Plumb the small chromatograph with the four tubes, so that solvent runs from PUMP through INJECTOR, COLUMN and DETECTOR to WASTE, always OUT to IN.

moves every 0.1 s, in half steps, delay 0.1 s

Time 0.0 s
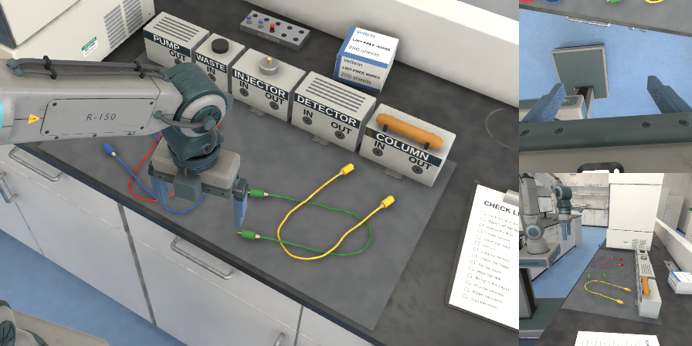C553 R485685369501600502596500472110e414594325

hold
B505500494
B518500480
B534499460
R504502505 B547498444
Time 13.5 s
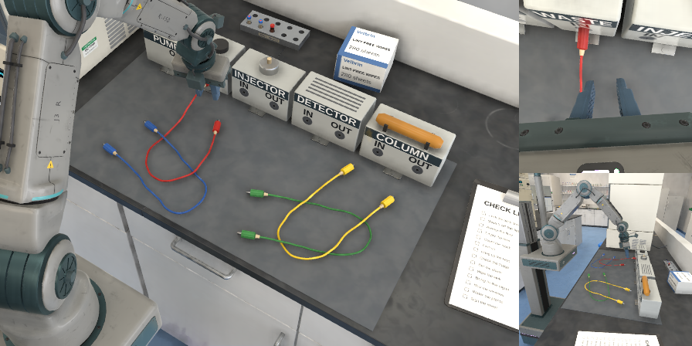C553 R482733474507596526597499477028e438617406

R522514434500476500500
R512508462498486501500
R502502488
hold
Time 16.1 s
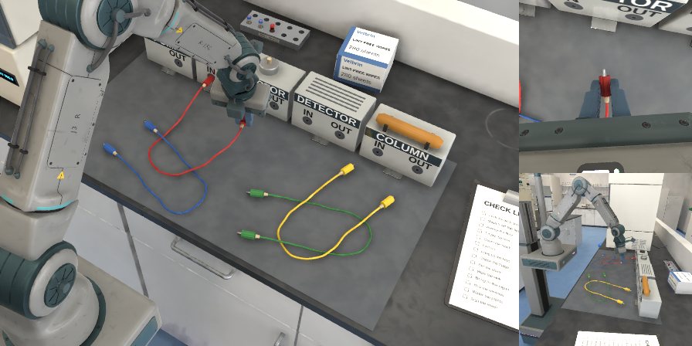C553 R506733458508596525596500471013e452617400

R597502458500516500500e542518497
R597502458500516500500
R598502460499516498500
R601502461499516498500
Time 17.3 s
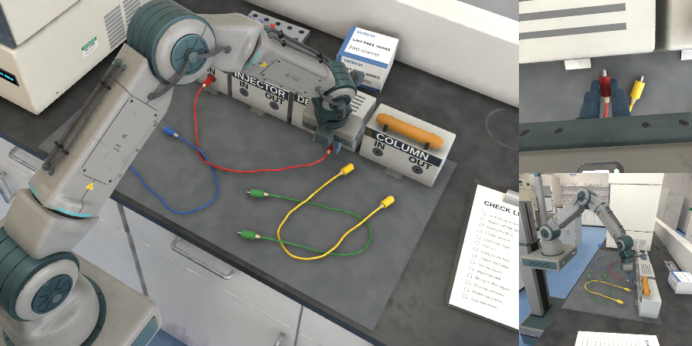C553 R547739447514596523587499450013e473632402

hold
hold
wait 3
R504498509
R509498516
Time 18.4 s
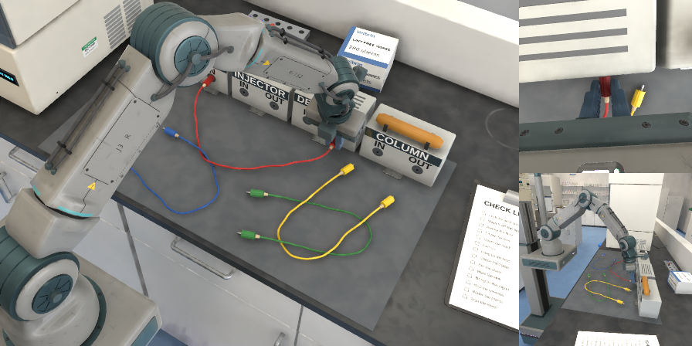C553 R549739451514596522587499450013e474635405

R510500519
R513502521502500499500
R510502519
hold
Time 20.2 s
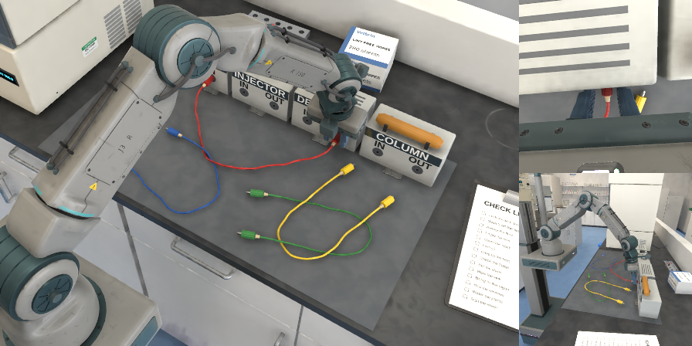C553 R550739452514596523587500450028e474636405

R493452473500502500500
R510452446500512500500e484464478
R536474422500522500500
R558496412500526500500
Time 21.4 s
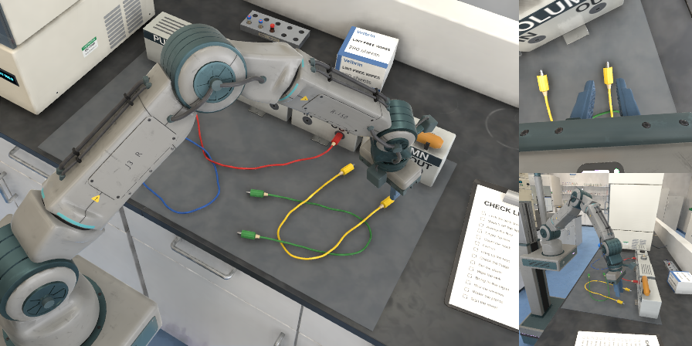C553 R572735415520596517566500425028e484634392

R501500502500502500500
R500500500
hold
R500504500
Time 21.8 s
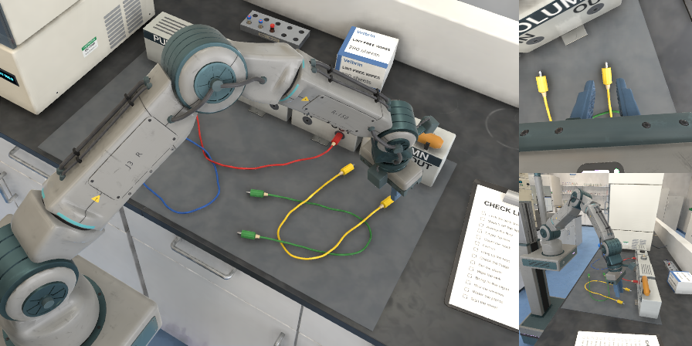C553 R572735415520596517565500424028e484634392

R506526499
R511548500
R509556501
R503548501
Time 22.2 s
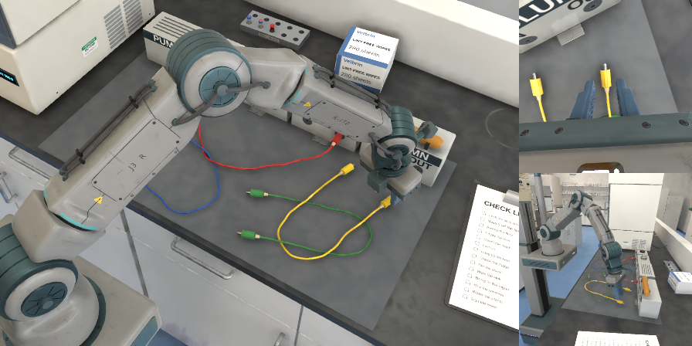C553 R574741415520597517565500424028e488639393

R498528501
R499510498
hold
R500500500
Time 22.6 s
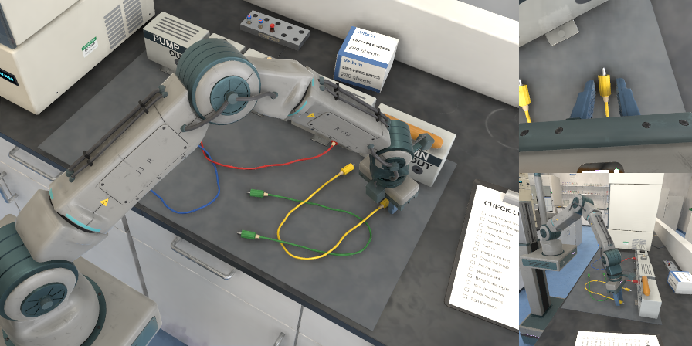C553 R574746415520596517565500424028e489640393

R500500500500500500472
hold
hold
hold
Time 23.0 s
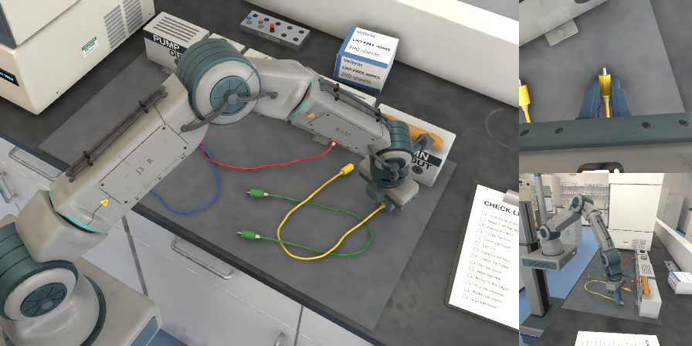C553 R574746415520596517565500424013e489640393

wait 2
R501476502500492500500e493490499
R506452504500482500500e492482492
R528452514500462500500
R550474524500446500500
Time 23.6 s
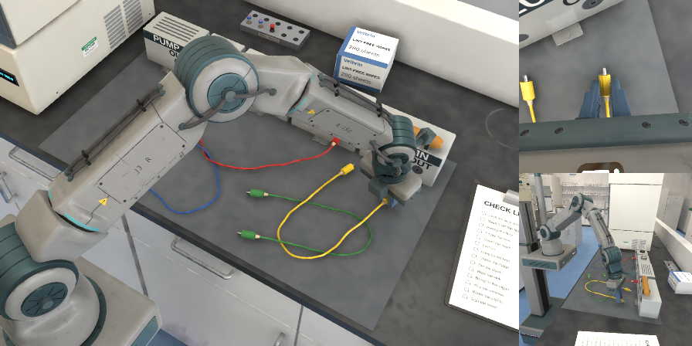C553 R575740416519596518572499430013e489639391

R556498535500458500500
R542508537502480499500
R520508526
R508504509
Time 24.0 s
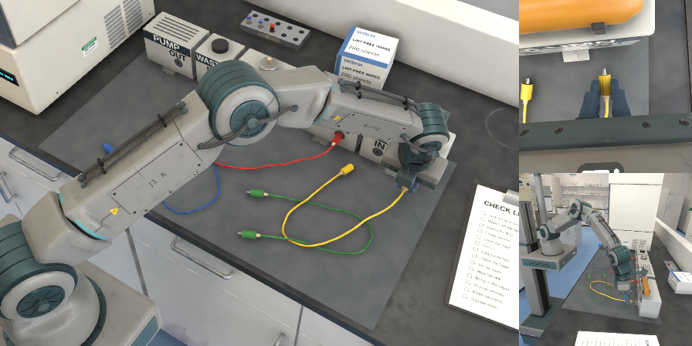C553 R585739424513596523587500451013e497650390

hold
hold
hold
hold
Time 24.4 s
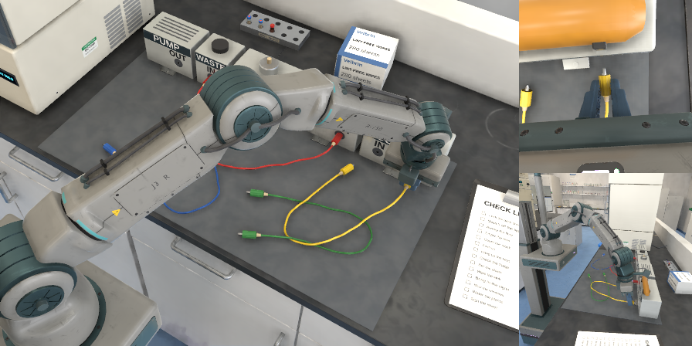C553 R585740424514596523587500450013e497650390

hold
hold
R507498506
R512498512
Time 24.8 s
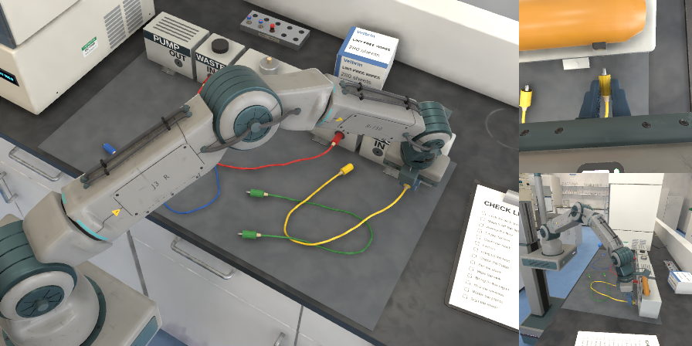C553 R585740424514596523587500450013e497650390

R513500514
R511500515
R511500515
R511500515
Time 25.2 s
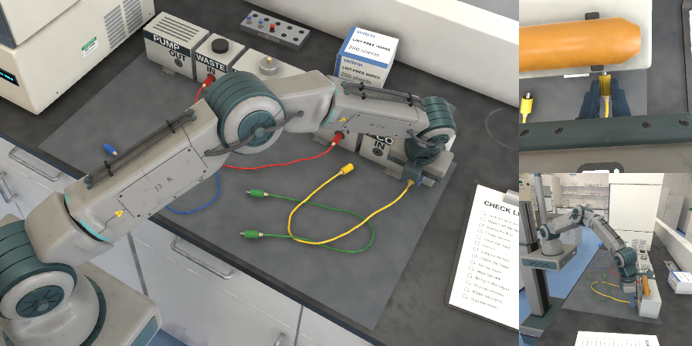C553 R588739427514596523587500450013e499655391

R512500517
R512500519
R510502519
hold
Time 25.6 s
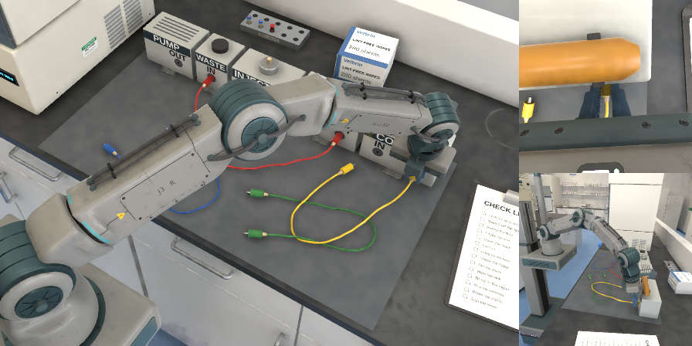C553 R589739429512597522587500450013e500658391

hold
R504500505
R499500498
R498500496
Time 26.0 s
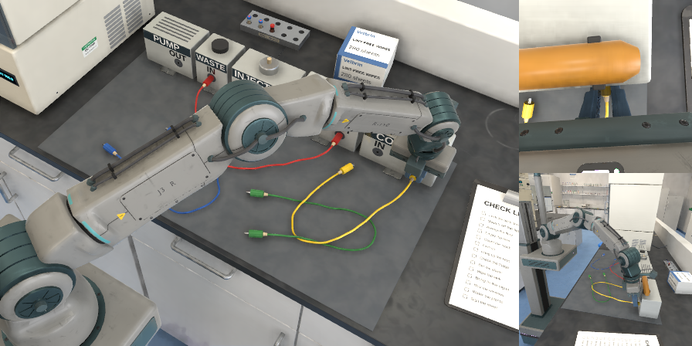C553 R589739429513597523587500450013e499656391

hold
R497500499
R498500496
R498500496500500500515
hold
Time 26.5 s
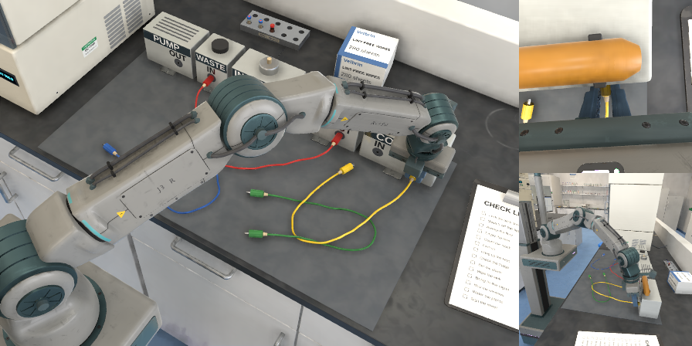C553 R589739429514596523587499450013e499655391

hold
hold
hold
hold
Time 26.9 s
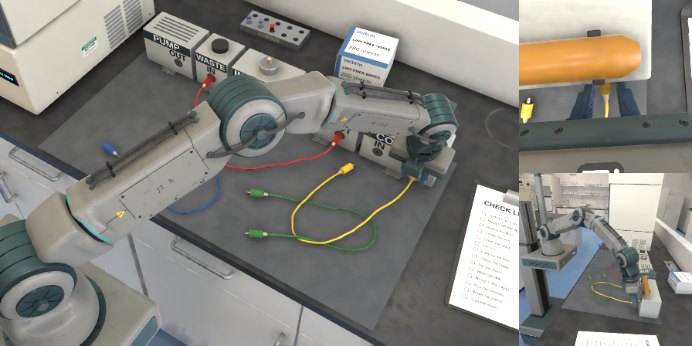C553 R589739428514596523587499450028e499655391

R495478493
R484458487500502500500
R458452494500512500500
R431468506500522500500
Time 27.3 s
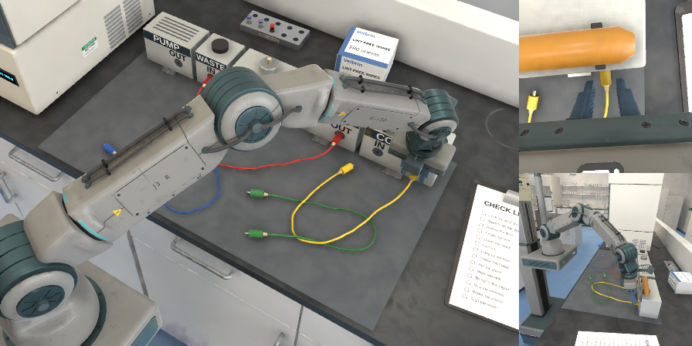C553 R585733426515596523585499447028e495647391

R414490522500528500500
R407506531498530501500e427446542
R406514534498528501500e427460544
R409514532500526500500e431466538
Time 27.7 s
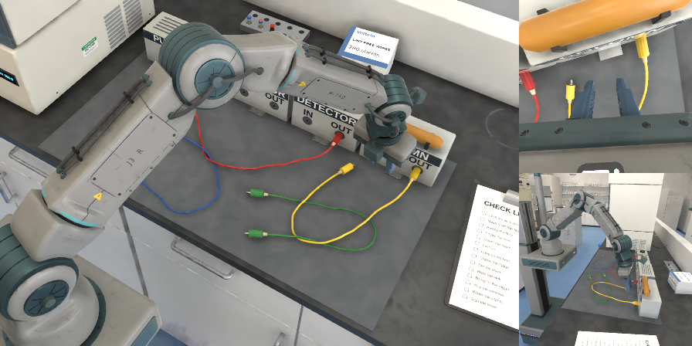C553 R566733432519596519572499431028e479634398

R426512525500522500500
R447508518500516500500
R472506510
hold
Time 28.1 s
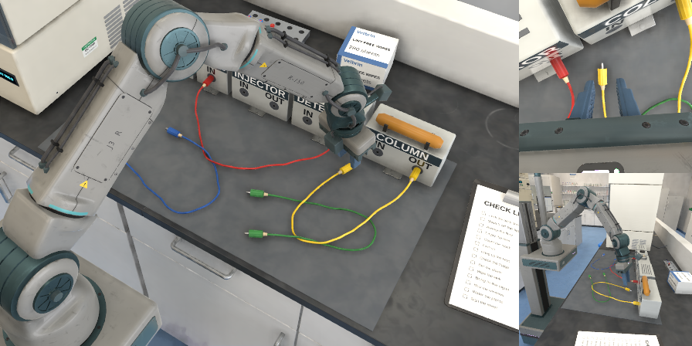C553 R553735435522596517563499423028e470630403

R499502498499500503500
hold
R500500500
hold
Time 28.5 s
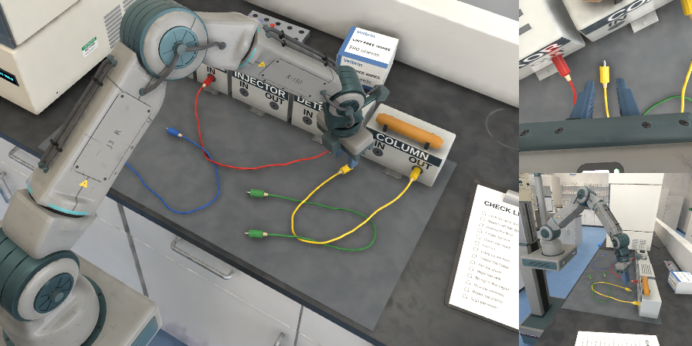C553 R553735435521596516563499423028e471630403

hold
R505524507500504500500
R509546511500508500500
R508556509
R504546505500504500500
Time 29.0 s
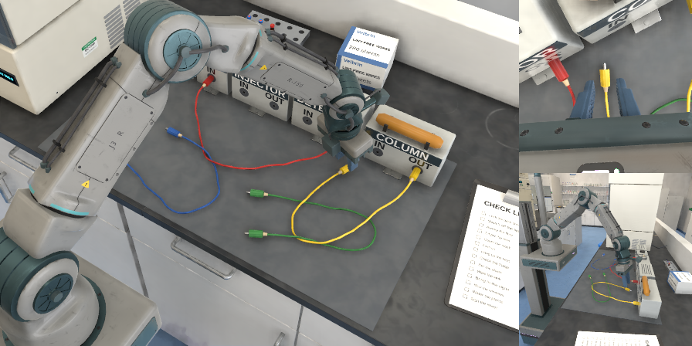C553 R555741437521597515561499420028e473635405

R500528500
hold
hold
hold
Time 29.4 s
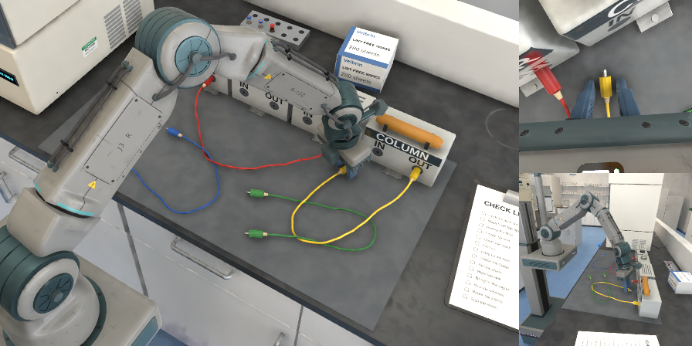C553 R555746437521597515560499420028e474637406

R500500500500500500472
hold
hold
hold
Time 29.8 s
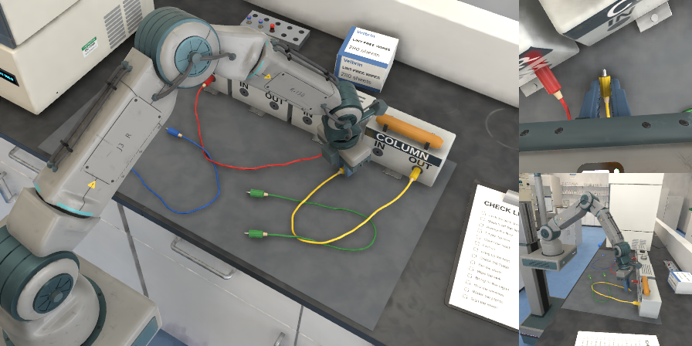C553 R555746437521596515560499420013e474637406

hold
hold
R500474500500496500500
R496450502500490500500
R474436515500478500500
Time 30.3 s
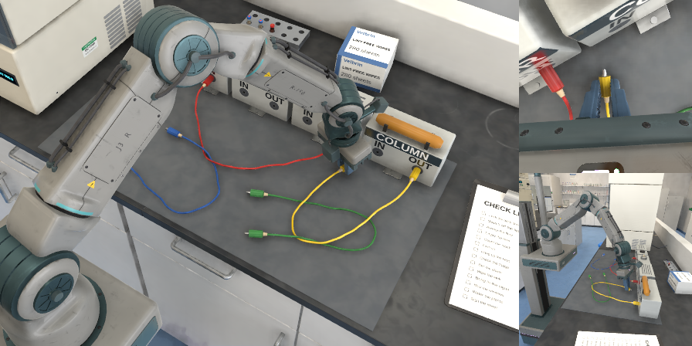C553 R554741437521596516562499422013e473634405

R450442535500470500500
R428464550500468500500
R420488556500468500500
R417504560500470500500e462484514
